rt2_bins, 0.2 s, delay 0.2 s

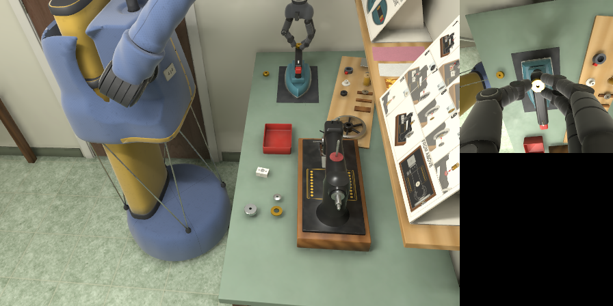R 591 296 937, 0 0 -100, 99 -11 0, 15, tips 0 -20 176, 15 17 177, -15 19 178. Base. Camera 702 -1211 1801, -21 68 -70, 97 21 -9

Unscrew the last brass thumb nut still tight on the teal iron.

0 129 128 130 128 128 124 227 128 120 130 128 133 129 128 135 130 128 128 128
